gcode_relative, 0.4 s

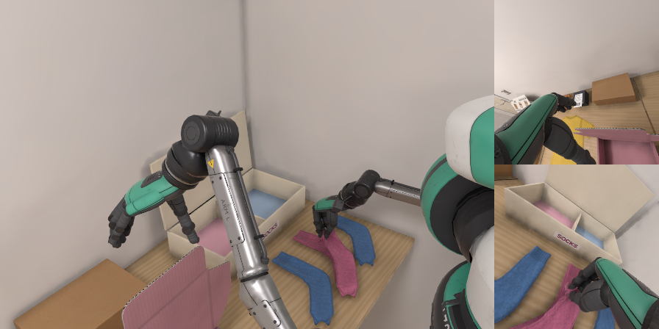R 267 -598 62, 2 5 -100, 82 -57 -1, 0, tips 15 39 124, 22 52 126, 3 51 125, -12 47 122, -28 49 109. L 548 -95 430, 0 0 -100, -100 0 0, 96, tips 15 12 123, 21 -106 124, 4 -106 125, -13 -107 122, -28 -104 102. Base. Camera 300 486 913, 14 -85 -50, -99 -15 -3

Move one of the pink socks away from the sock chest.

T1 G91 G1 X15.2 Y-20.2 Z-32.6 A-1.1 B-1.7 C0.8 S0.0
